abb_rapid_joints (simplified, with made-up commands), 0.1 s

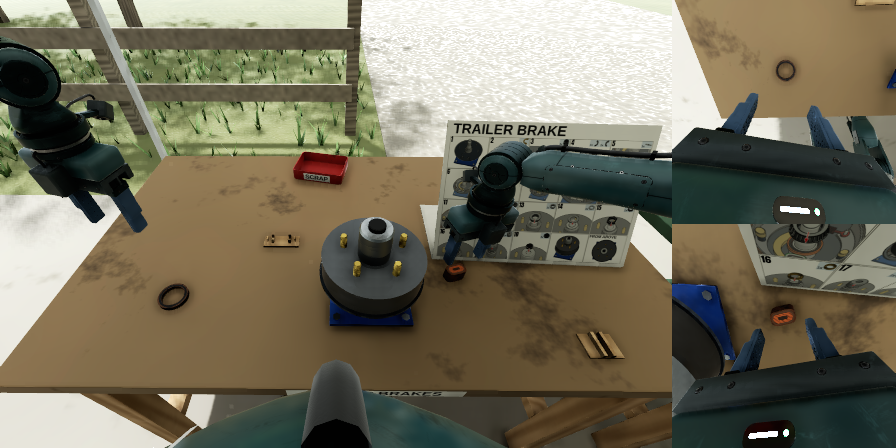R joints 88 46 -105 89 89 -73 28, 500 -257 876, 0 0 -100, 26 -97 0, 58. L joints 104 65 -98 102 96 -93 22, 446 338 1025, 0 0 -100, -26 -97 0, 70. Torso joints 406. Base. Head 0 44. Camera 111 0 1337, 72 0 -70, 0 -100 0
T_ROB_R: MoveAbsJ [88.5,46.4,-105.4,89.3,89.4,-73.4,28.0], v10, fine, tool0;
T_ROB_R: g_MoveTo 57.9;
T_ROB_L: MoveAbsJ [103.6,65.1,-97.6,102.3,96.4,-93.4,22.1], v10, fine, tool0;
T_ROB_L: g_MoveTo 69.7;
Set_torso [405.6];
Set_base [0.0,0.0,0.0];
Set_head [0.1,44.1];

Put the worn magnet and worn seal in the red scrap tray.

T_ROB_R: MoveAbsJ [88.4,46.4,-105.4,89.3,89.4,-73.4,28.0], v10, fine, tool0;
T_ROB_L: MoveAbsJ [104.2,65.1,-98.4,102.4,96.5,-93.1,22.1], v40, fine, tool0;
Set_base [0.1,0.1,0.0];
